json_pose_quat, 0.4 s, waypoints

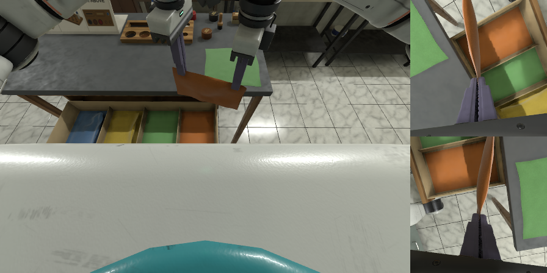R 443 -94 942, 1 0 -100, 94 -34 1, 2. L 504 75 941, 0 0 -100, -94 34 0, 2. Base. Head 0 66. Camera 129 0 1255, 41 0 -91, 0 -100 0
{"right": {"position": [0.443, -0.094, 0.942], "rotation": [0.003, 0.817, 0.576, 0.004], "gripper": 0.002}, "left": {"position": [0.504, 0.075, 0.941], "rotation": [0.001, -0.574, 0.819, 0.000], "gripper": 0.002}, "base": [0.000, 0.000, 0.000], "head": [0.001, 1.150]}

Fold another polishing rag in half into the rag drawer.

{"right": {"position": [0.405, -0.091, 0.941], "rotation": [0.000, 0.876, 0.482, -0.002]}, "left": {"position": [0.501, 0.060, 0.940], "rotation": [0.001, -0.480, 0.877, 0.000]}}
